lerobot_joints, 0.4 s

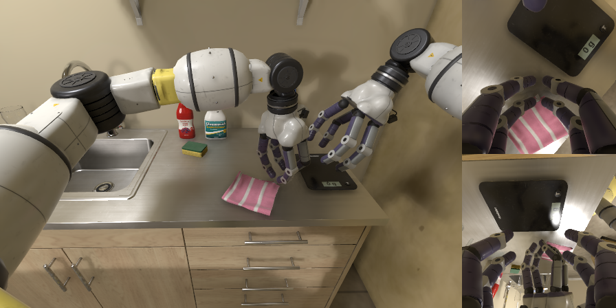R joints 99 13 -81 51 -63 95 21, 841 -34 1036, -18 44 -88, -93 -37 0, 120, tips 30 -72 235, 29 73 235, -29 72 235, -29 -72 235. L joints 102 23 -90 85 -82 87 -60, 779 89 955, 11 -11 -99, -55 -84 3, 12, tips 29 19 235, 29 -19 235, -29 -19 234, -29 18 234. Torso joints 521. Camera 155 33 1407, 78 31 -54, 37 -93 0
{"right_j1.pos": 98.8, "right_j2.pos": 13.1, "right_j3.pos": -80.7, "right_j4.pos": 50.7, "right_j5.pos": -63.4, "right_j6.pos": 94.7, "right_j7.pos": 20.8, "right_grip.pos": 59, "right_thumb_x.pos": 30.0, "right_thumb_y.pos": -72.2, "right_thumb_z.pos": 235.1, "right_index_x.pos": 29.5, "right_index_y.pos": 73.2, "right_index_z.pos": 234.5, "right_middle_x.pos": -29.5, "right_middle_y.pos": 72.3, "right_middle_z.pos": 234.9, "right_ring_x.pos": -29.5, "right_ring_y.pos": -72.3, "right_ring_z.pos": 234.9, "left_j1.pos": 102.0, "left_j2.pos": 23.3, "left_j3.pos": -90.1, "left_j4.pos": 85.4, "left_j5.pos": -82.5, "left_j6.pos": 87.0, "left_j7.pos": -60.4, "left_grip.pos": 6, "left_thumb_x.pos": 29.5, "left_thumb_y.pos": 18.9, "left_thumb_z.pos": 234.6, "left_index_x.pos": 29.5, "left_index_y.pos": -18.9, "left_index_z.pos": 234.7, "left_middle_x.pos": -29.5, "left_middle_y.pos": -18.6, "left_middle_z.pos": 234.1, "left_ring_x.pos": -29.5, "left_ring_y.pos": 18.4, "left_ring_z.pos": 234.2, "t1.pos": 521.1}

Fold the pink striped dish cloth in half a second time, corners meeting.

{"right_j1.pos": 98.8, "right_j2.pos": 13.1, "right_j3.pos": -80.7, "right_j4.pos": 50.7, "right_j5.pos": -63.4, "right_j6.pos": 94.7, "right_j7.pos": 20.8, "right_grip.pos": 59, "right_thumb_x.pos": 30.0, "right_thumb_y.pos": -72.4, "right_thumb_z.pos": 235.1, "right_index_x.pos": 29.5, "right_index_y.pos": 73.5, "right_index_z.pos": 234.5, "right_middle_x.pos": -29.5, "right_middle_y.pos": 72.7, "right_middle_z.pos": 234.9, "right_ring_x.pos": -29.5, "right_ring_y.pos": -72.6, "right_ring_z.pos": 234.9, "left_j1.pos": 100.8, "left_j2.pos": 23.3, "left_j3.pos": -90.2, "left_j4.pos": 85.6, "left_j5.pos": -83.0, "left_j6.pos": 86.1, "left_j7.pos": -64.3, "left_grip.pos": 6, "left_thumb_x.pos": 29.5, "left_thumb_y.pos": 19.2, "left_thumb_z.pos": 234.7, "left_index_x.pos": 29.5, "left_index_y.pos": -19.2, "left_index_z.pos": 234.2, "left_middle_x.pos": -29.5, "left_middle_y.pos": -19.1, "left_middle_z.pos": 234.2, "left_ring_x.pos": -29.5, "left_ring_y.pos": 18.6, "left_ring_z.pos": 234.1, "t1.pos": 521.1}
